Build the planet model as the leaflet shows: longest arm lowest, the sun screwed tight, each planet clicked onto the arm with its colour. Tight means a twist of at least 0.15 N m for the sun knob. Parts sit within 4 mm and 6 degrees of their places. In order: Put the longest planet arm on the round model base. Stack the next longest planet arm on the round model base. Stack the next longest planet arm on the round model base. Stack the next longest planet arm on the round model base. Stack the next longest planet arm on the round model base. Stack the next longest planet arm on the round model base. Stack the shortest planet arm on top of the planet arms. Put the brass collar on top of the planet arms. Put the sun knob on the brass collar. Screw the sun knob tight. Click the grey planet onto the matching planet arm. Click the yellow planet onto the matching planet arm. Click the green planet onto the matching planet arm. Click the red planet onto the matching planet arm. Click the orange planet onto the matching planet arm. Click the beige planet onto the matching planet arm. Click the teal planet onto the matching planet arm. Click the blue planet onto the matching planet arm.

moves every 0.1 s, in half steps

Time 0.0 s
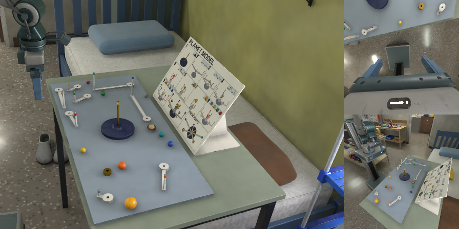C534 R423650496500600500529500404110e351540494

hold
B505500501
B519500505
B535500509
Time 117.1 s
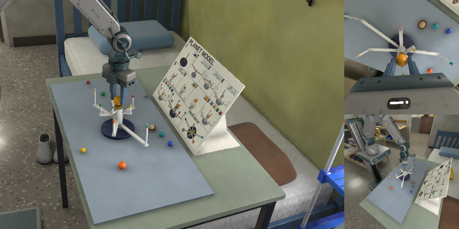C534 R476682539500600500576500435033e418563514

R502504501498616499500
R502504501498616499500
R502504501498616499500
R502504501498616499500
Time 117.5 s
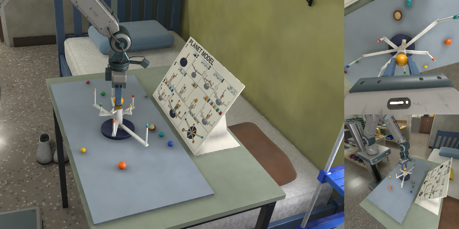C534 R476682539499600501505501400033e415563522

R502504501498616499500
R502504499498618499500
R502504499498618499500
R502504499498616499500
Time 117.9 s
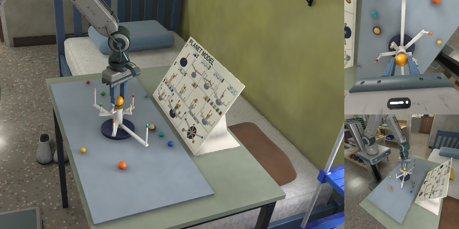C534 R476682540500600501429501429033e413563529

R501502498496616499500
R501502498498618501500
R501502498498618501500
R501500498498616501500
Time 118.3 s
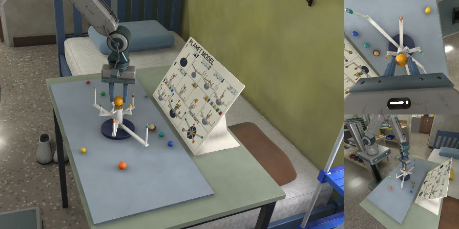C534 R476682540500600501400500504033e410565537

R501500498498608501500
R501498498500570500500
R501498498500528500500
hold
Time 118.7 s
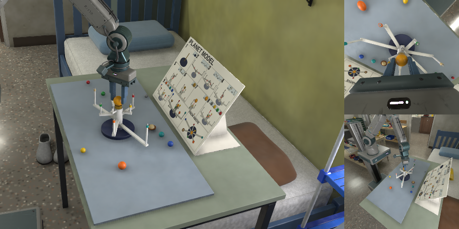C534 R476682540500600500410500544033e408567543

hold
R501498498500476500514
R501496498500448500511
R500496500500416500500
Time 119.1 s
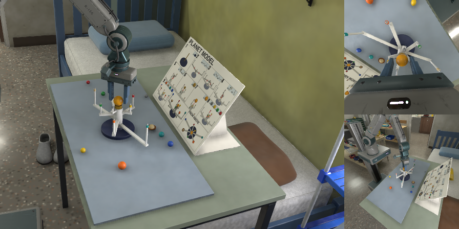C534 R476682539500600500402500522044e409566541

R499500502499394502500
R499500502499382502500
R500500500500378500500
R500500500502378501500
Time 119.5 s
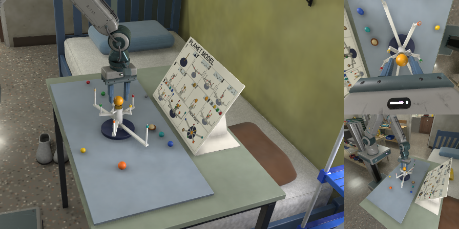C534 R476682539500600500418500442044e411564533

R500500500502378501500
R501500498500380500500
R498500499500380500500
R498500499500380500500
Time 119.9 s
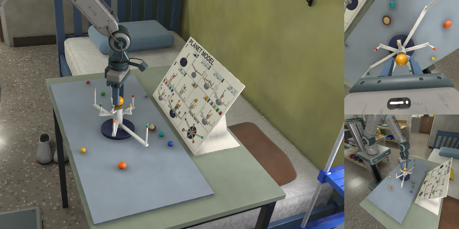C534 R476682539500600500490500401044e414563525

R500500500501378502500
R500500500499378502500
R500500500500380500500
R500500500502380501500
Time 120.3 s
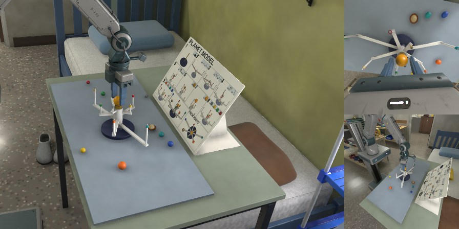C534 R476682539500600500569500427044e416563517

R500500500502380501500
R500500500500378500500
R500500500500378500500
R500500500500380500500
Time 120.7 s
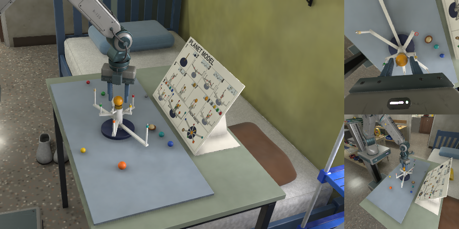C534 R476682539500600500600500505044e419563509

R501500498502380501500
R500500500502380501500
R500500500500378500500
R500502500500378500500
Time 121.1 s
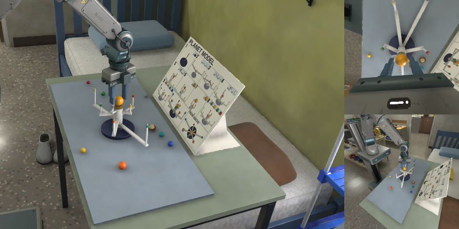C534 R476682539500600500561500579044e422566501

R500500500500380500500
R500500500502380501500
R500500500502386501500
R500500500500426500500
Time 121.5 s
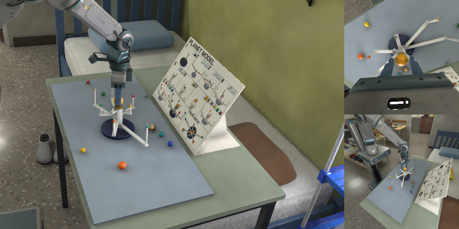C534 R476682539500600500485500599044e425569492

R500500500500478500460
R499502502500542500460
R500502500500590500467
R500504500500612500500
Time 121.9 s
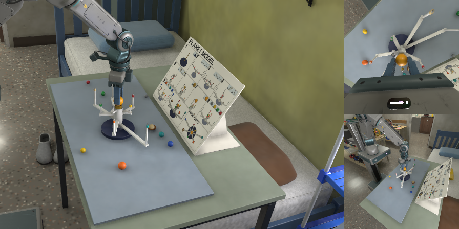C534 R476682539500600500520500598032e424568494

R500504500500616500500
R500504500498618499500
R500504500498618499500
R500504500498618499500
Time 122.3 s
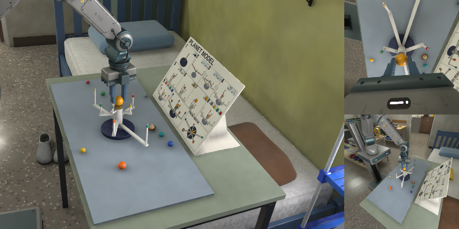C534 R476682539500600500586500551032e421565502

R500504500500618500500
R500504500500618500500
R499504502500616500500
R502504501500616500500
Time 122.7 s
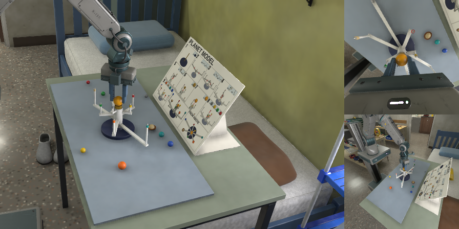C534 R476682539500600500596500472032e419563510

R502504501498616499500
R502504501498618499500
R502504501500618500500
R502504501500618500500
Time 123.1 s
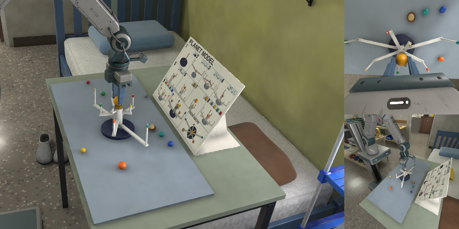C534 R476682539500600500544500410032e416563518

R502504501498618499500
R502504501498618499500
R502504501498616499500
R502504501498616499500
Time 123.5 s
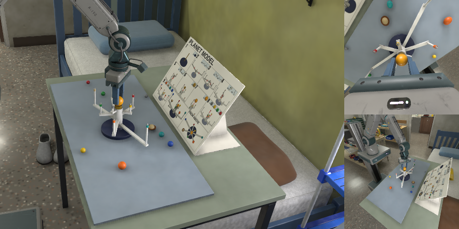C534 R476682540500600500464500407032e414563526

R502504501498618499500
R502504499498618499500
R502504499498616499500
R502504499498616499500
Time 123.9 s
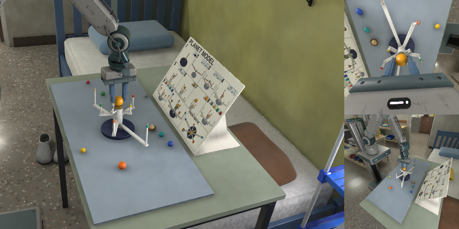C534 R476682540500600500407500463032e411564533

R501502498498618499500
R501502498498618499500
R501500498500610500500
R501500498500572500500
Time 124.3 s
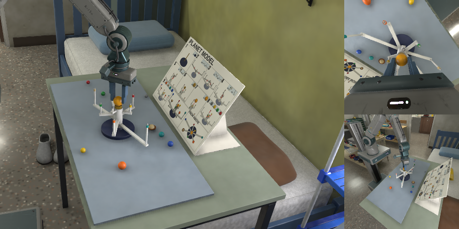C534 R476682540500600500408500540032e409567542

hold
hold
hold
R501498498500476500515
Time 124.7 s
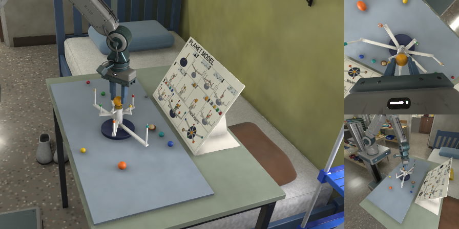C534 R476682540500600500410500543033e408567543

R500498500500448500512
R500498500500414500500
R500500500500392500500
R500500500500380500500
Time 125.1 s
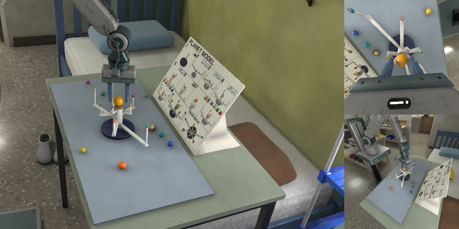C534 R476682539500600500402500481044e410565537

R500500500500378500500
R500500500500378500500
R500498500499378502500
R500500500499378502500
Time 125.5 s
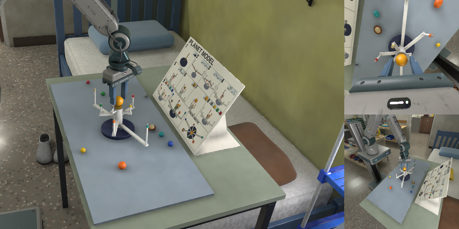C534 R476682539500600500451500413044e412563529

R500500500500376500500
R500500500502376501500
R500500500502378501500
R500500500500378500500
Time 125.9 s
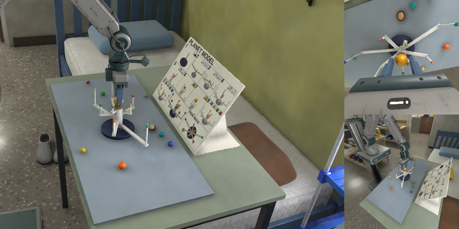C534 R476682539500600500535500406044e415563521

R500500500500378500500
R500500500500378500500
R501500498502378501500
R500500500499378502500
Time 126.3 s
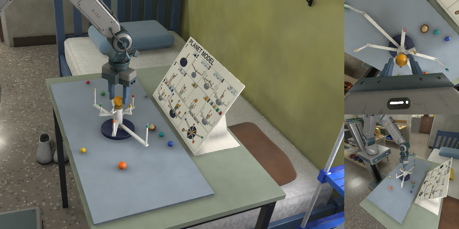C534 R476682539500600500594500466044e418563513

R500500500500378500500
R499500502500378500500
R498500499502378501500
R500500500502378501500
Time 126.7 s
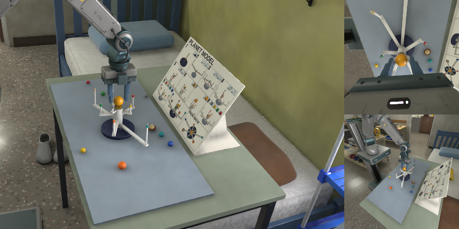C534 R476682539500600500587500550044e421564505

R501500498500378500500
R500500500500376500500
R500500500500376500500
R500500500502378501500
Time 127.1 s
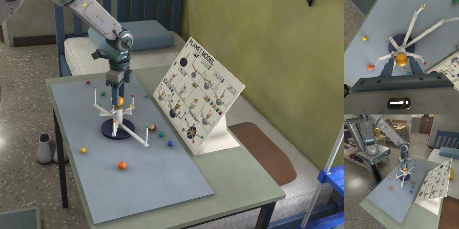C534 R476682539500600500517500599044e424567496

R500500500502386501500
R500500500500426500500
R500500500500478500460
R499502502500542500460
